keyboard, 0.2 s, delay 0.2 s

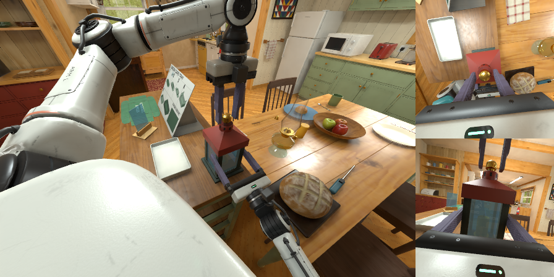R 75 390 360, -43 -17 89, 90 0 44, 112. L 62 245 386, 0 100 0, 90 0 45, 52. Base. Head 45 41. Camera 500, 0 66 75, 100 0 0

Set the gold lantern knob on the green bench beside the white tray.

R> x7 L> x40
